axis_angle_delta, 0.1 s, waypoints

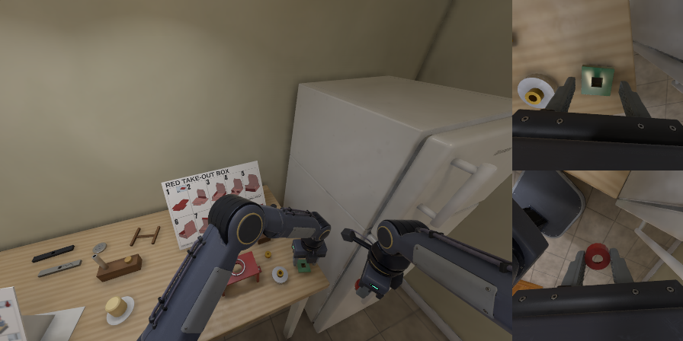R 268 -296 197, 0 0 -100, 77 -64 0, 34. L 415 -193 38, 0 0 -100, 3 -100 0, 63. Base. Camera 59 -3 743, 80 -1 -60, -1 -100 0

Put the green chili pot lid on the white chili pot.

right position: 0.0 0.0 0.0; rotation: -0.19 -0.76 -0.62 0.3; gripper: 0.0
left position: -0.1 0.1 -1.2; rotation: -0.71 -0.70 0.00 0.2
base: 0.0 0.0 0.0
